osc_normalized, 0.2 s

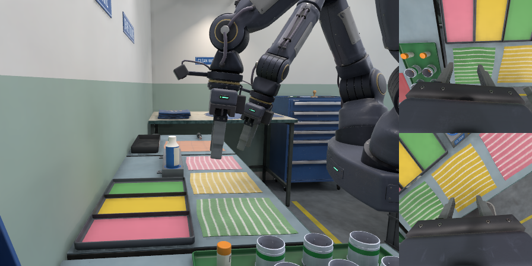R 418 25 122, 31 -4 -95, -20 -98 -2, 51. L 456 289 162, 10 3 -99, 21 -98 -1, 58. Base. Camera 354 868 291, 23 -96 -16, -97 -23 0

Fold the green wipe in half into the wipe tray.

[-0.104, 0.139, -0.053, -0.008, -0.028, 0.193, 0.16, 0.037, -0.043, -0.084, 0.010, -0.016, 0.048, 0.03, 0.000, 0.000, 0.000]
